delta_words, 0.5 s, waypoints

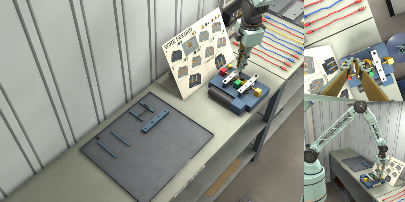R 412 1210 1273, -1 100 0, 27 0 -96, 8. Base. Camera 2099, -2 76 65, 100 3 0

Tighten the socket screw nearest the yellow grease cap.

R down 1 cw 46 close 8 B500500500
